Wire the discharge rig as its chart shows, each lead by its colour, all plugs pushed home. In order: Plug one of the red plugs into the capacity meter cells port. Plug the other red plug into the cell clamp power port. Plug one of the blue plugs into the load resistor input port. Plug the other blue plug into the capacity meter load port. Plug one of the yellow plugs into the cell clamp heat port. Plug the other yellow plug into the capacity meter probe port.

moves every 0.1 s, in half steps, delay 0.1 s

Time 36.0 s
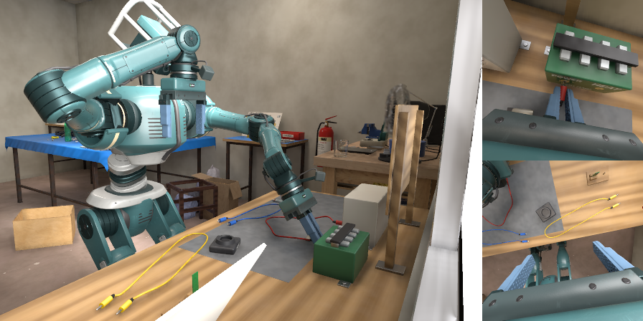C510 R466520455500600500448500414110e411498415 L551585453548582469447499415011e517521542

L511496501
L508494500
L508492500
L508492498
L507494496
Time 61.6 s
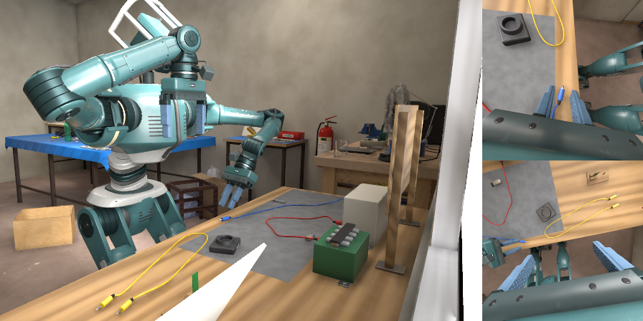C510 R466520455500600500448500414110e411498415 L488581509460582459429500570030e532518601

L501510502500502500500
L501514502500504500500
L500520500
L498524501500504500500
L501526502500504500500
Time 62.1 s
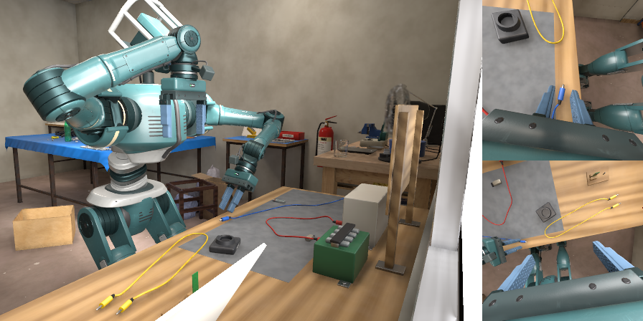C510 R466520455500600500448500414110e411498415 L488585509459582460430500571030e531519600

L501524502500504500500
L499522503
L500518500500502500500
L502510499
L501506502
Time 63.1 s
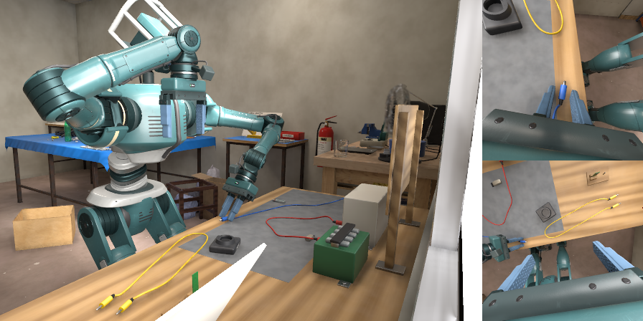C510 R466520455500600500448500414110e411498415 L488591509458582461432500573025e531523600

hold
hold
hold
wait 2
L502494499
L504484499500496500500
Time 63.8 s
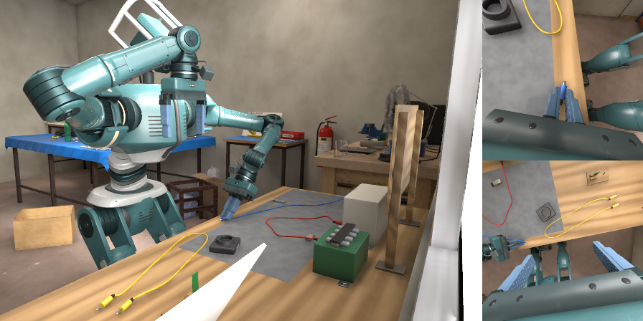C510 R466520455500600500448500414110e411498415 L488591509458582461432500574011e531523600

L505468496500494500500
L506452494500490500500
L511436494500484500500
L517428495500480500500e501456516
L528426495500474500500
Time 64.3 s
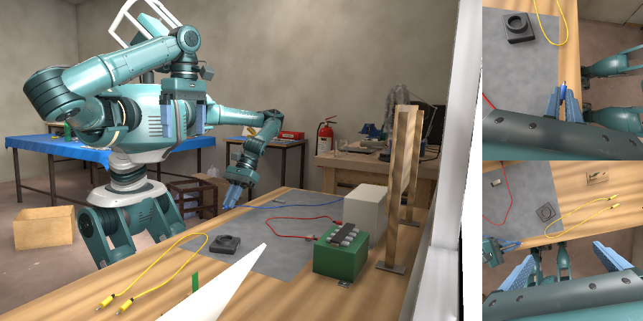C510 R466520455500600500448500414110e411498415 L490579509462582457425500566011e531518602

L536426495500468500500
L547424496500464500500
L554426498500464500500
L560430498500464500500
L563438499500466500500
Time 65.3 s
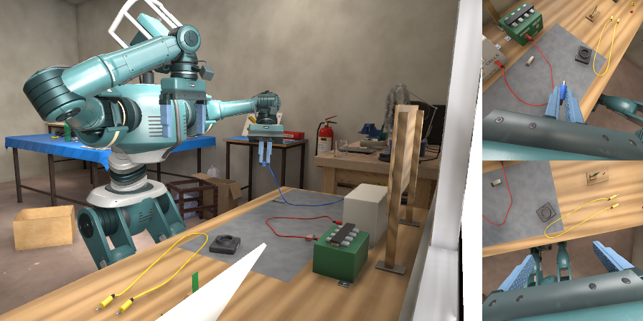C510 R466520455500600500448500414110e411498415 L520546508495582443400499508011e527500615

L566496509502464499500
L565506513502464499500
L564512516499466498500
L567518519499464498500
L567522519500464500500
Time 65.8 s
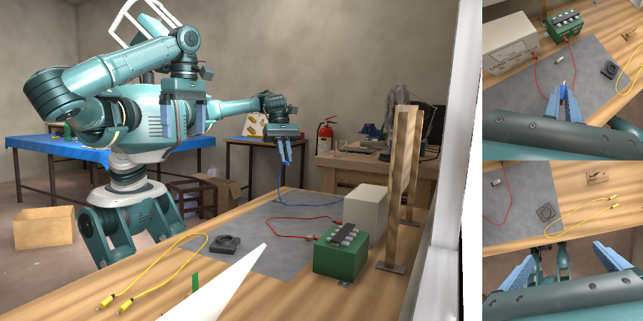C510 R466520455500600500448500414110e411498415 L537546512514582445403500475011e526500617

L567524521500464500500
L567524521500466500500
L567526519500464500500e503502495
L564530516499464498500
L560530510501466497500
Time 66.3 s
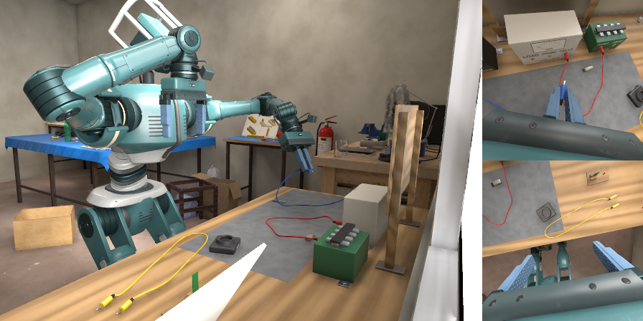C510 R466520455500600500448500414110e411498415 L555553517531582452417499444011e527502618

L558536505502466499500
L556544497500472500500
L552552492499478498500
L548562493500480500500
L546570492500480500500e511524463
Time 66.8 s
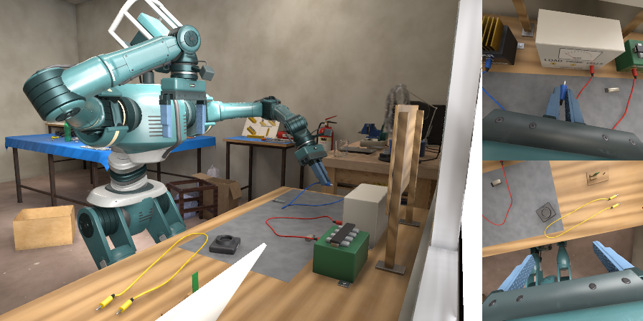C510 R466520455500600500448500414110e411498415 L570565517543582463434500425011e529505611

L548572491500480500500
L546568487499482498500
L541554485499488498500
L533536485500494500500
L524520488500498500500
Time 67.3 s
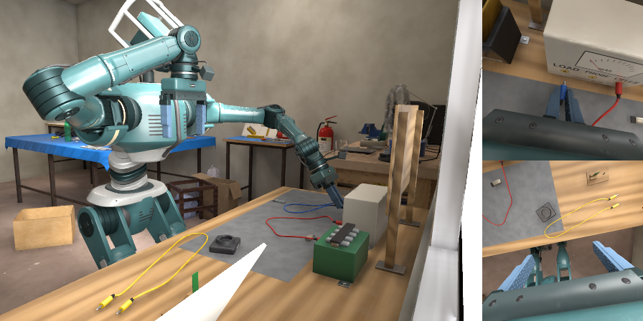C510 R466520455500600500448500414110e411497415 L583582514548582470447500415011e532513599

L514510491
L505504496
hold
L499500498
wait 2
L502500499
L504500499
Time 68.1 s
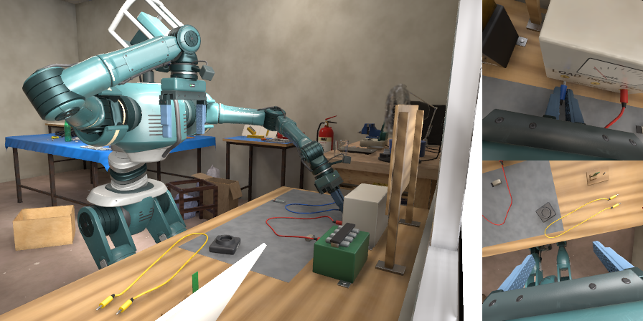C510 R466520455500600500448500414110e411497415 L585584512548582470447500415011e532515595

L505500496
L505500496
L505498496
L505498496
L505500496
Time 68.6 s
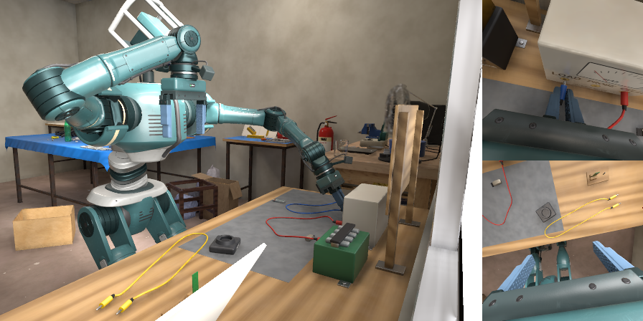C510 R466520455500600500448500414110e411497415 L587584512548582470447500415011e532516594

L506500498
L504500499
L503500495
hold
L503500497
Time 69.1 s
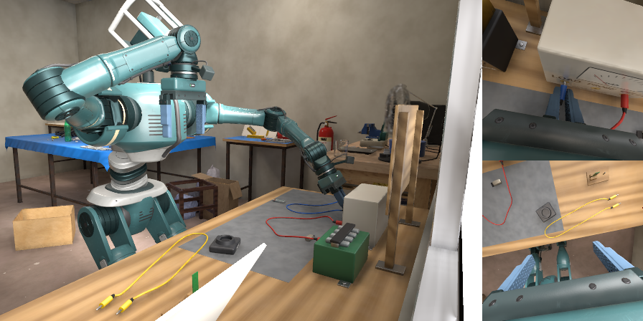C510 R466520455500600500448500414110e411497415 L588584511548582470447500415011e533516593

L503500497
hold
L505500494
hold
L503500497
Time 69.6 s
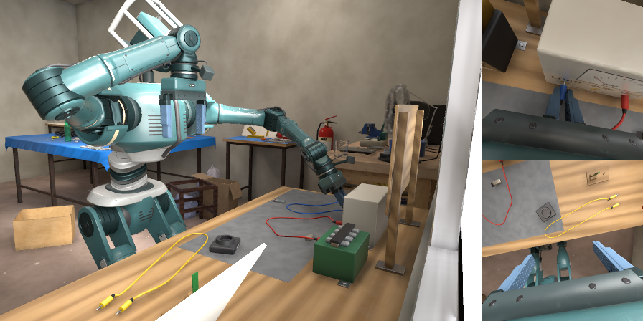C510 R466520455500600500448500414110e411497415 L588584511548582470447500415011e533516593

hold
L505500496499500498500
hold
L507500496
hold
L509500495499500498500
hold
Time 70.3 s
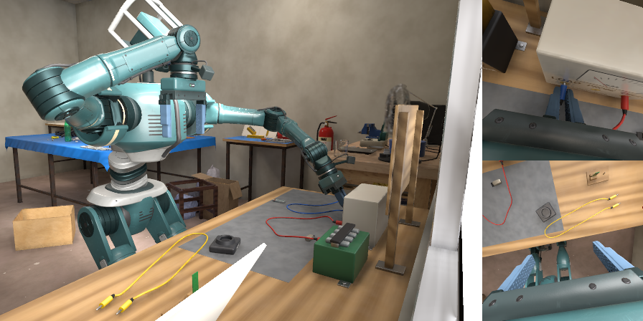C510 R466520455500600500448500414110e411497415 L588584511548582470447501415011e533516593

L509500495
L511500494
L511500494500500500500
L511500494
L509500495500500500500
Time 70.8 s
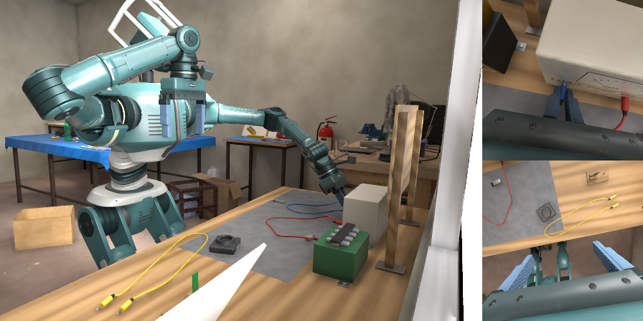C510 R466520455500600500448500414110e411497415 L589584511548583471447501415011e533516592

L509500495500500500500
L509500495502500499500
L509500495502500499500
L509500495500500500500
L511500494
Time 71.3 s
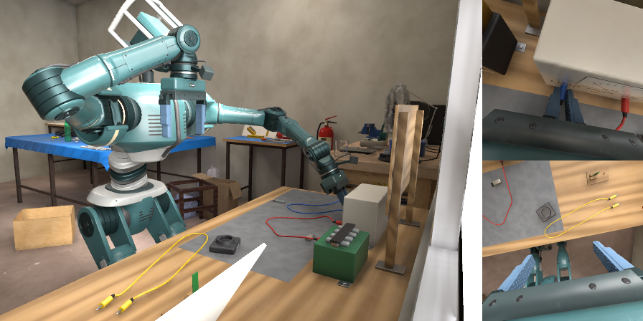C510 R466520455500600500448500414110e411497415 L589584511547584472447502415011e533516590

L511500494500500500500
L502502499
hold
hold
hold
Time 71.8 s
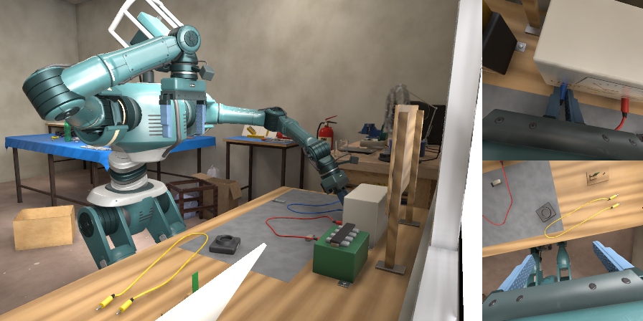C510 R466520455500600500448500414110e411497415 L589584511547584472447501415011e533516591

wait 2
L500502500
hold
L498502501
hold
L496502501
hold
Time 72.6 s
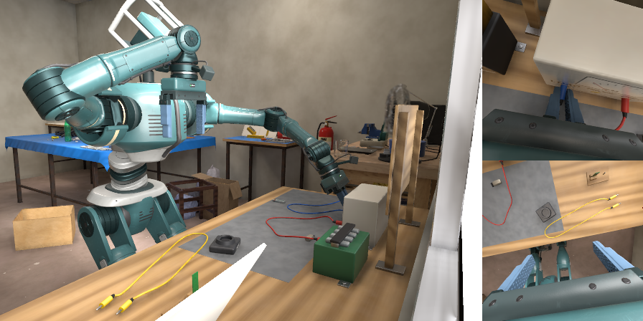C510 R466520455500600500448500414110e411497415 L589584511547584472447501415011e533516591

hold
hold
hold
R499500498500502500460 L498502501501500502519
R498500494500506500460e489490499 L500502500
R496500489501514502460e479482500 L502500499
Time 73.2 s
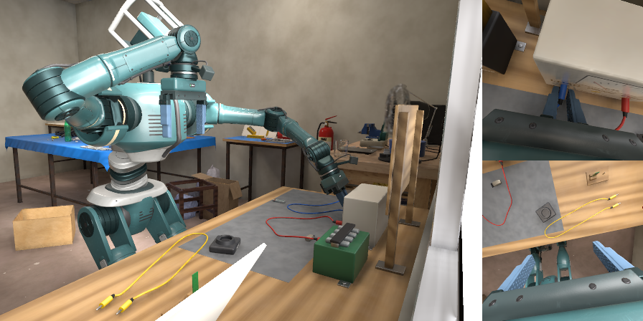C510 R466520454500600500447500415105e411497415 L589584511547584472447501415021e533516591

R495500485503520501460e473480500
R493500479503528501460e468484499
R490500474503534501460e464484499
R487504473503536501460e464488499 L500498500
R489504472503536501465 L498492501
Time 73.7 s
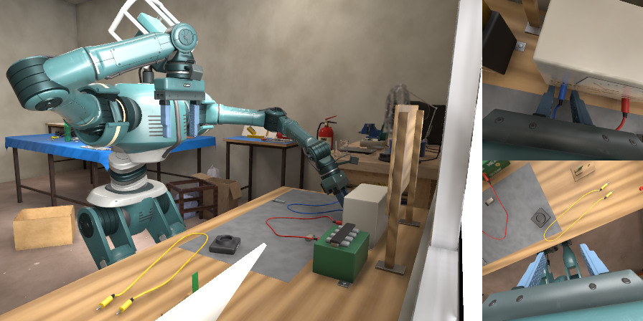C510 R464520449499600502428501430060e404492415 L589584510546584472447501415030e533516591

R491504471503534501500 L496486501
R490502469504534501500 L496480501
R491502471503536501500 L493472504
R492504473503536501500 L490466507
R492504473503536501500 L485460511500502500500
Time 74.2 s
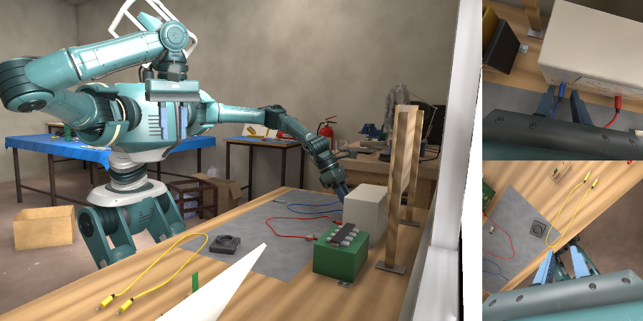C510 R462521441499600505410501457030e397493414 L588579511547584472447501415030e533514592

R491504471503536501500 L481460514500504500500
R490504474503536503500 L477458520497504499500
R490504476503536503500e479500500 L475458527497504499500
R492504475503536501500 L472462532497504499500
R492502473503536501500 L472466536497504499500
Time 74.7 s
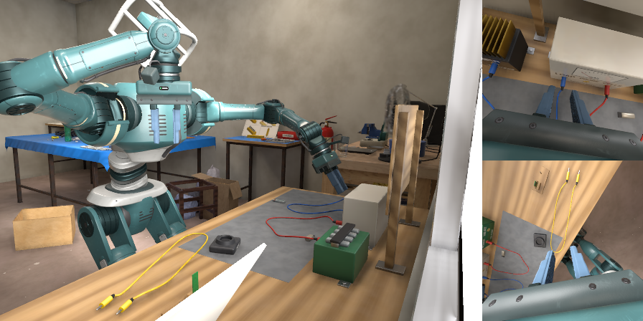C510 R459522434499600509401500490030e392495414 L582567516547583470445500417030e532509601

R492504473504534501500 L471468541500506500500
R493504473504534499500 L473470540500506500500
R493506473503536497500 L472472538497506499500
R493508473503536497500 L472472538497504499500
R493508473505534496500 L470472539497504499500
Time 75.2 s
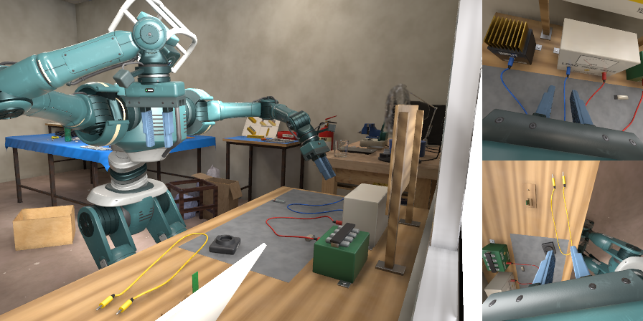C510 R457523427504599512403501523030e386497414 L574559527546582466441500420030e528506616

R495506472505534496500 L470474537497506499500e476488550
R494506475505534494500 L470474537499508498500
R494510475505536494500 L470476539499506498500
R493510473503536497500 L470478539497506499500
R493508471503536497500 L470478537497506499500
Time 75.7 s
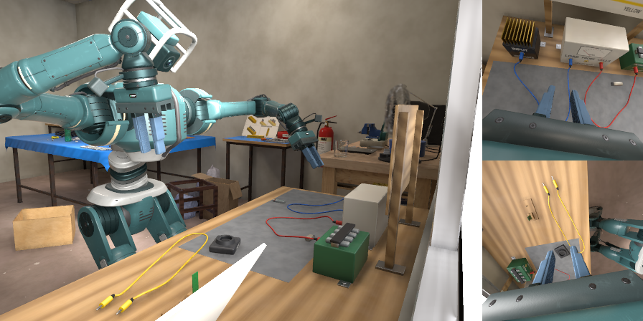C510 R455526420512598514416503554030e380500415 L566552537546580462436500423030e521504629

R493508473505534494500 L468478537499506498500
R493510473505534494500 L465478541499506498500
R493512473505534496500 L465476542497506499500
R493512473505536496500 L468478544497506499500
R495510472505536496500 L467484542497506499500
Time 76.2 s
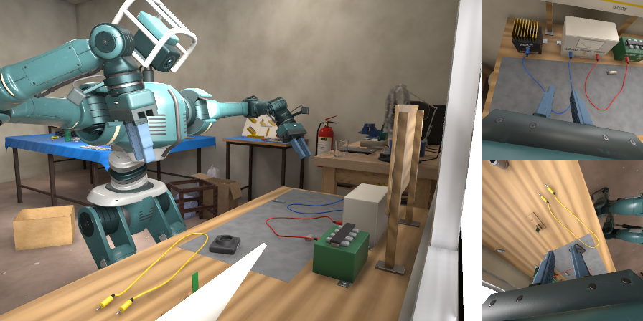C510 R454528412520597513438502578030e374502416 L557546548545579458432499427030e511506642

R495510472505536494500 L468484539499506498500
R495512472503534495500 L473486534499506498500
R495514470503534497500 L477488528
R496512474503530497500 L483492524497502499500
R496510480503522497500 L487494519500504500500
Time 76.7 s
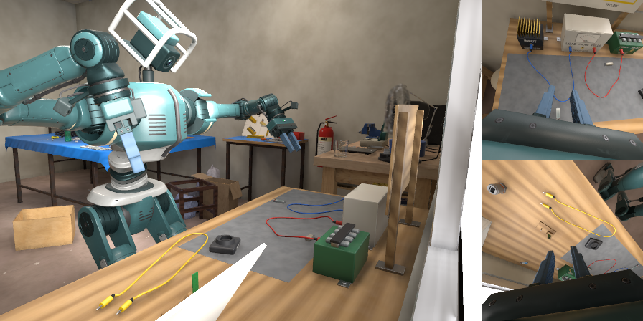C510 R452531404528596509467501594030e369505417 L549542558545577455429500430030e499509652

R496506489501514497500 L492496513500502500500
R500502494502510499500 L494498508
R501500497 L497500503
L498500501500502500500
hold
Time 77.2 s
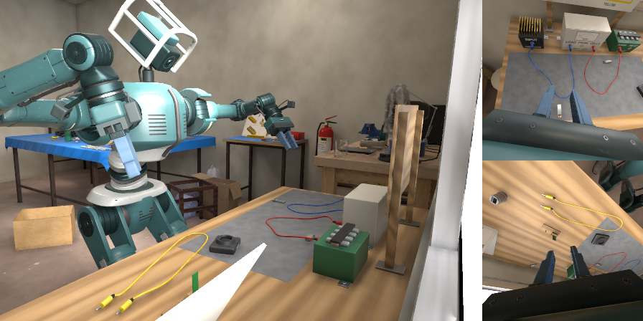C510 R452532402530595508477499597030e368505418 L547541560544577454428500431030e495510655

hold
hold
B500504500
B500510500
R501500502 B500518500
B500524500
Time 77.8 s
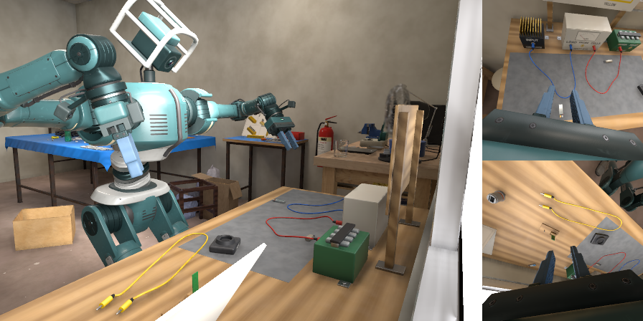C510 R453533404530595508476499597030e369505419 L548541562544577453427500431030e496510656

B500529500
B500532500
B500533500
B500533500
B500530500
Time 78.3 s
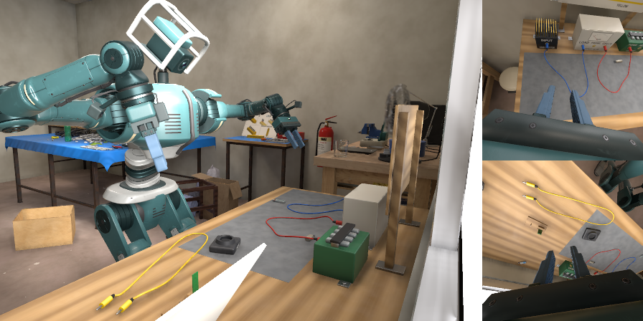C510 R462533418530595508476499597030e377505433 L557541577544577453427500431030e504510670

B500526501
B500521501
B500515500
B500508499
hold
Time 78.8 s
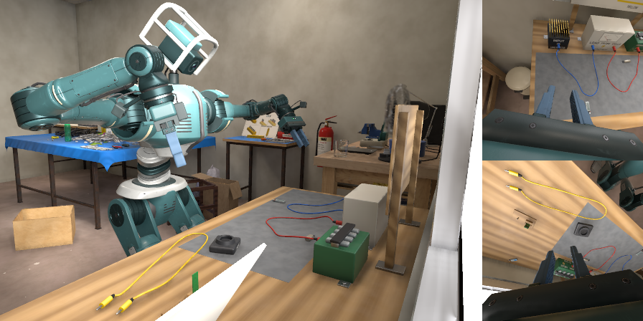C510 R468532429529595508476500597030e384505444 L563541587544577453427500431030e511510681

hold
hold
hold
R500500500
R499502498500502500500
R498504494499506498500
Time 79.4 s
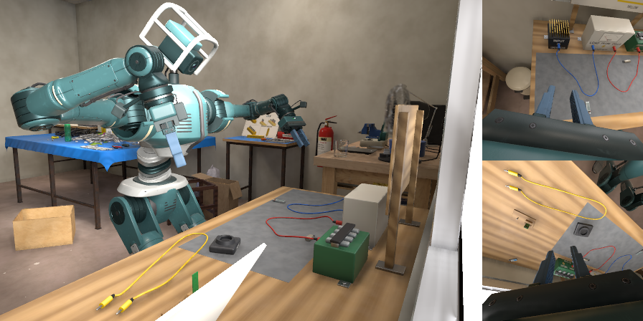C510 R468533428530595508477499597030e384505444 L563541587544577453427500431030e511510681

R494508489499512498500
R491512484499518498500
R489518478499526496500
R487522473498532494500
R485522471498534494500
